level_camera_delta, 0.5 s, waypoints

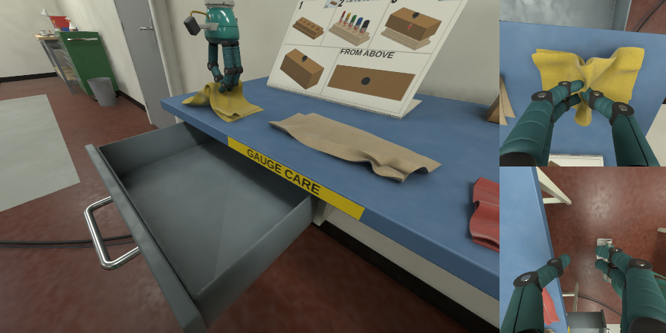R 399 47 -261, 0 100 1, -72 1 -69, 36, tips 0 -27 146, 12 26 146, -12 26 147. L -64 116 505, -2 100 0, -70 -1 71, 0, tips 0 6 145, 12 -6 146, -12 -8 146. Base. Head 46 36. Camera 1032, 0 58 81, 100 0 0

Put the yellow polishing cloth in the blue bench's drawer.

R500500500500500500501t500500500i500500500m500501500 L500408501500500500500t500478487i500516492m500515493 E499500
